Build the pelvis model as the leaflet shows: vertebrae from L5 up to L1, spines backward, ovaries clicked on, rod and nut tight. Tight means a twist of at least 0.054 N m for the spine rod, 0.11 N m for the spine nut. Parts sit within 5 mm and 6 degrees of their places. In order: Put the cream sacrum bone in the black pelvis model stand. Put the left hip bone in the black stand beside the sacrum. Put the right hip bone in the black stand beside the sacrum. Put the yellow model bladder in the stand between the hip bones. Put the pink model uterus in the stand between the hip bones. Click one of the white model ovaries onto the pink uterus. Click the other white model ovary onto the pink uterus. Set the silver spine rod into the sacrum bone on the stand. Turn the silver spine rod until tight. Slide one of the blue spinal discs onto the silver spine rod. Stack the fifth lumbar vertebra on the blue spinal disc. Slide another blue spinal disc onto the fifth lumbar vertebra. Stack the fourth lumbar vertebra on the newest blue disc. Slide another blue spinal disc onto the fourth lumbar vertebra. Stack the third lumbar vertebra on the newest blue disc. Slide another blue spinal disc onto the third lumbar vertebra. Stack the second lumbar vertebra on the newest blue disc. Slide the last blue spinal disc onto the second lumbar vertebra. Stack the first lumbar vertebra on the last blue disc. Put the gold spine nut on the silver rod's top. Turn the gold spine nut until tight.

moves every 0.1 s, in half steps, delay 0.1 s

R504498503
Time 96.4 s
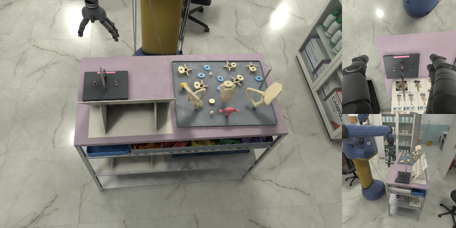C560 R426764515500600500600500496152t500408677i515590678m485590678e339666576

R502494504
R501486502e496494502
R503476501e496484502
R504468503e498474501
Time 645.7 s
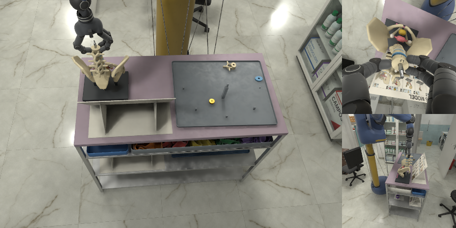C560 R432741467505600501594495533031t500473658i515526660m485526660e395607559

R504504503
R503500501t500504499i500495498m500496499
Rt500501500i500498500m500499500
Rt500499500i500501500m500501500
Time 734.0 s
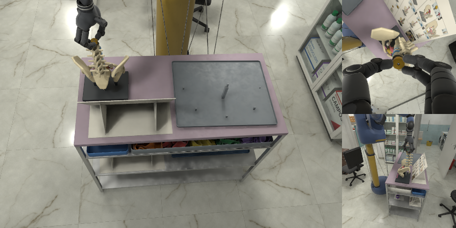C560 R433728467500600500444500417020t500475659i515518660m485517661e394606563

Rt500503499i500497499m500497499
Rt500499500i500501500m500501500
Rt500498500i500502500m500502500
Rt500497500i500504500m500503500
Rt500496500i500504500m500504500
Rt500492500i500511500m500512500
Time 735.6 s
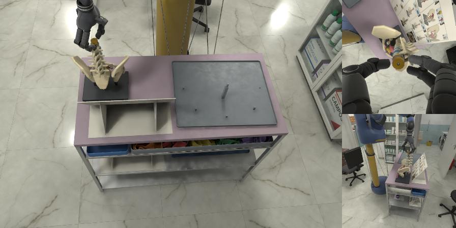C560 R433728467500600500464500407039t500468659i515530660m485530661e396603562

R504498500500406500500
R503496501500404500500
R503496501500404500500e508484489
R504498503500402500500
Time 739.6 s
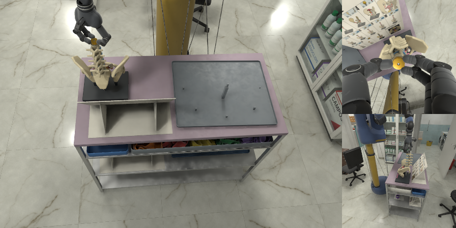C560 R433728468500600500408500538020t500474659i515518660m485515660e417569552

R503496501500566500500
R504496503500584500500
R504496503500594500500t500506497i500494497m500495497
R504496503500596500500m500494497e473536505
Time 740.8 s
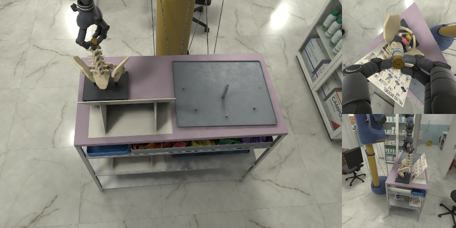C560 R433728468500600500573500568019t500475659i515517660m485515661e405585559

R503496501502596499500e481536499
R503496501500596500500
R503496501500596500500
R503496501500598500500
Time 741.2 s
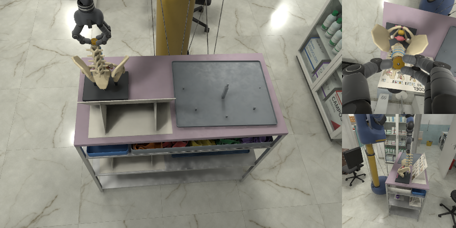C560 R433728467500600500600500502019t500475659i515517661m485515661e401591560

R503496501500598500500
R503496501500598500500e485532497
R503496501500598500500
R503496501500596500500
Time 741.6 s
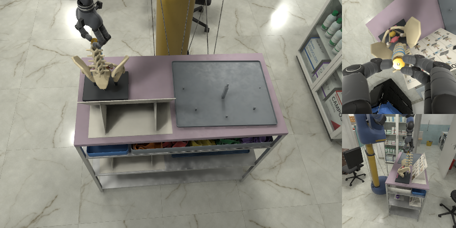C560 R433728467500600500575500434019t500475659i515517661m485515661e398597561

R503496501500596500500e489528497
R503496501500598500500
R501496502500598500500m500492495
R501496502500598500500e489530497
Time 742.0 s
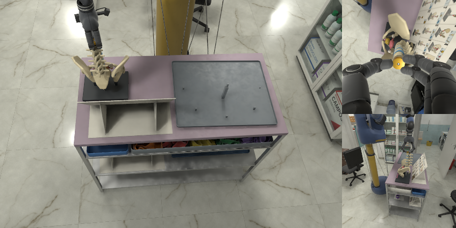C560 R433728467500600500521500402019t500475659i515517661m485515661e397600562

R501496502500592500500
R503496501500578500500
R503496501500560500500
R503496501500530500500
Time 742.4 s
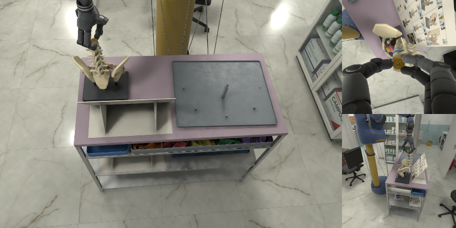C560 R433728467500600500451500413019t500475659i515517661m485515661e395606563

hold
Rt500506497i500495497m500494496
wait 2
Ri500495498
hold
R502494499
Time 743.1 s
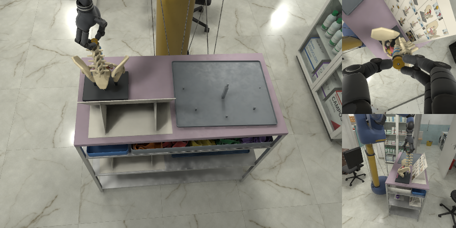C560 R433728467500600500444500417019t500474659i515517661m485514660e394606563

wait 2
Rt500504499i500497499m500496498
Rt500501500i500499500m500499500
Rt500499500i500501500m500501500
R503496501t500498500i500503500m500503500
Rt500497499i500504499m500504499
Rt500494500i500509499m500509499
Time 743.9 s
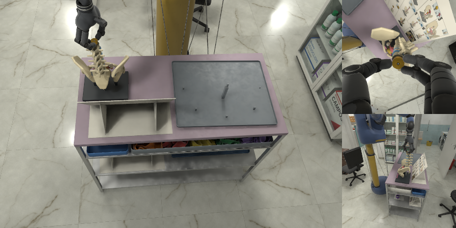C560 R433728467500600500444500417023t500472660i515518661m485516661e395606563

Rt500491500i500511499m500514499
Rt500496500m500511500
R503498501500490500500t500501499
R504498500500466500500e501502488
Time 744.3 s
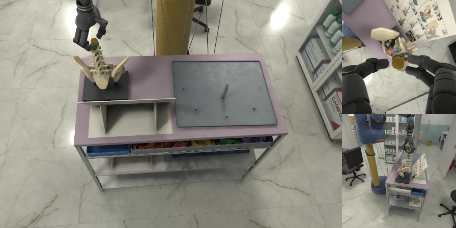C560 R433728467500600500445500417042t500465659i515529660m485529660e395605563

R504498500500440500500
R505496502500418500500t500501500
R504496503498406501500
R504496503498404501500e509484491
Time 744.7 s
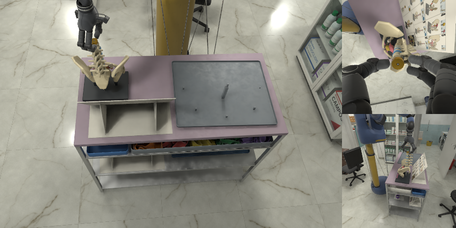C560 R433728467501600500482500402040t500468658i515530660m485530660e396603562

R505496502500402500500
R504498503500404500500
R503498501500404500500e510484488
R504498503500402500500
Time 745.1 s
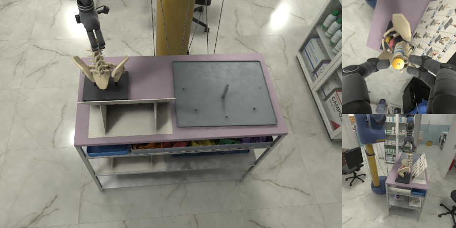C560 R433728467500600500552500414040t500468658i515530660m485530660e398598562

R504496503500402500500
R502496504500404500500
R502496504500402500500e510484488
R502496504498402501500
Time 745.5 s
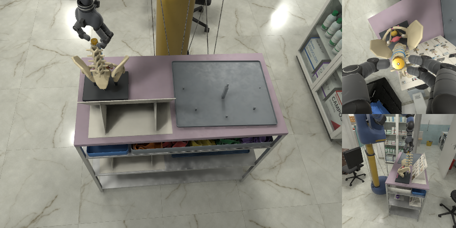C560 R433728468500600500598500480040t500468658i515530660m485530660e401591560

R501498502498404501500
R501498502500404500500
R503496501500404500500
R501496502500402500500e513482486
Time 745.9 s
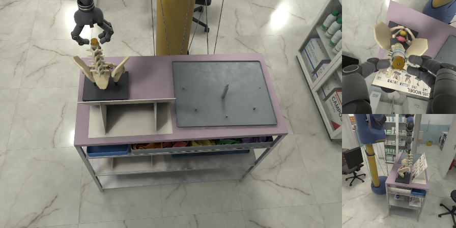C560 R433728468500600500586500551040t500468658i515530660m485530660e405585559

R502496504500404500500
R499496503500402500500
R501496502500402500500
R501498502500404500500e514484484
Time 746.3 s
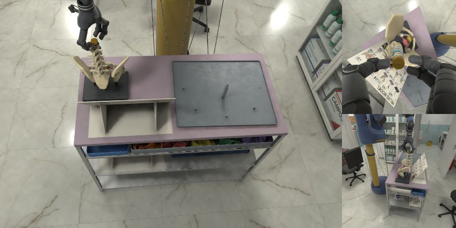C560 R433728468500600501530499595040t500468658i515530660m485530660e409579556

R501498502499404498500
R501498502499402498500
R501496502498404501500
R503496501498402501500
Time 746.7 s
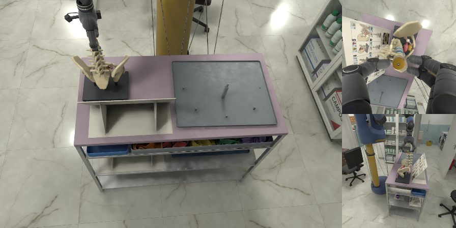C560 R433728467500600500458500591040t500468658i515530660m485530660e413574554

R502496499500406500500e516486478
R500498500500418500500
R501500502500436500500t500505500i500495500m500495500
R501498502499466498500
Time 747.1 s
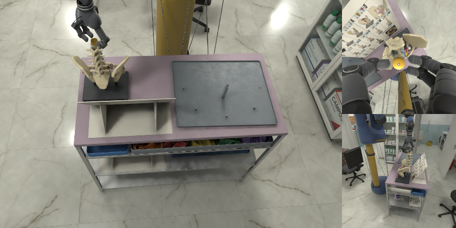C560 R433728467499600500412499547040t500468658i515530660m485530660e417570552

Rt500505500i500495500m500495500
R502496504500500500500t500503500i500495500m500495500
Rt500502500i500495500m500495500
Rt500502500i500495500m500495500
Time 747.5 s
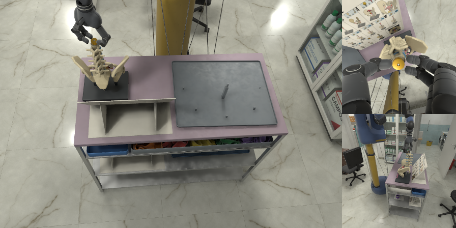C560 R433728467500600500408500538028t500474659i515524660m485524660e417569552

Rt500497500i500495500m500495500
Rt500497500i500495500m500495500
R501498502i500495500m500495500
Ri500495500m500499500
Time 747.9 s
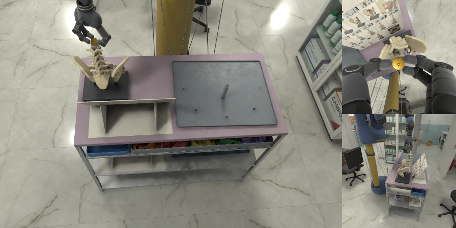C560 R433728467500600500408500539024t500472659i515518660m485518660e417569552

Ri500495500
Rt500504499i500499499m500498499
Rt500507498i500498498m500496498
Rt500509497i500496497m500494497
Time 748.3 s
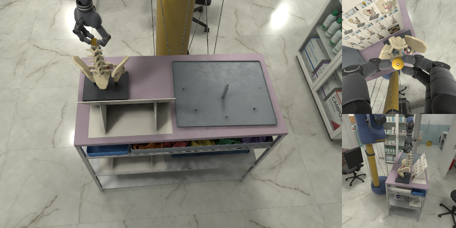C560 R432728467500600500408500539021t500474658i515516660m485517660e417569552

R503496501500506500500t500506498i500497498m500495498
R503496501500528500500i500496498
R504498503498554501500
R504498503498578501500m500494497
